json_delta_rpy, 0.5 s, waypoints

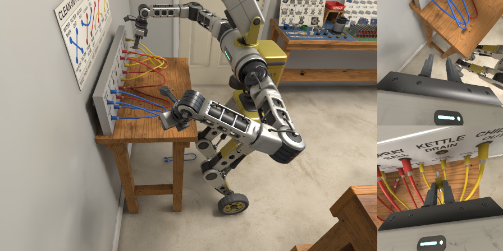R 526 -478 939, 32 0 -95, -2 -100 0, 16. L 393 310 1014, 24 -51 -83, -90 -43 0, 31. Base. Camera 442 920 1590, -14 -71 -69, -99 15 4

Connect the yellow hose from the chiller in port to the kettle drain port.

{"right": {"position": {"x": 4.4, "y": -11.3, "z": 8.4}, "rotation": {"roll": -0.6, "pitch": 0.5, "yaw": -3.6}, "grip": 0.00}, "left": {"position": {"x": -0.2, "y": 0.0, "z": 0.0}}, "base": {"forward": 0.1, "left": 0.0, "turn_left": 0.0}}
